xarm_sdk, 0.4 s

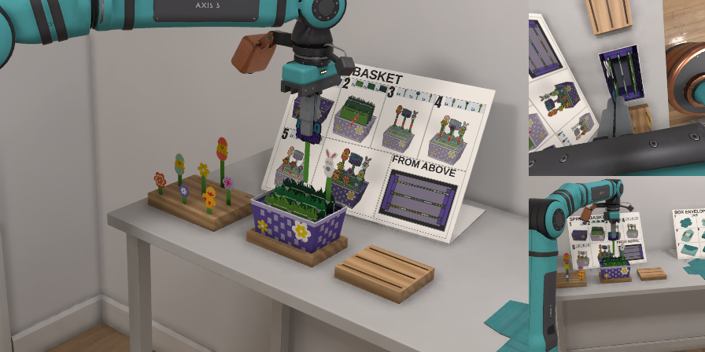R 453 -539 223, 0 0 -100, -92 39 0, 1. Camera -977 -875 735, 89 26 -38, 29 -96 3
arm.set_servo_cartesian([452.8, -539.1, 222.7, -179.9, 0.2, -113.0])
arm.set_gripper_position(6)

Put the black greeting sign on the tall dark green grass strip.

arm.set_servo_cartesian([458.0, -542.1, 215.0, -180.0, 0.0, -113.1])
arm.set_gripper_position(0)
